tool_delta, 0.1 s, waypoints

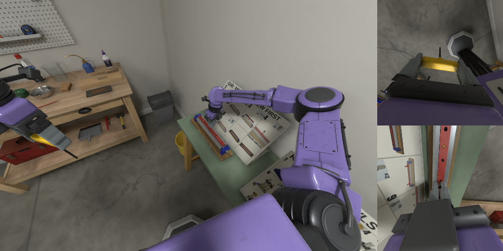R 134 574 495, 0 100 0, -72 1 -70, 8. L -359 277 188, 0 100 0, 97 0 -26, 83. Base. Camera 689, 0 76 65, 100 0 0

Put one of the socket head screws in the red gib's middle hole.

R501501504500501501492 L500500501500500501490 B500500499
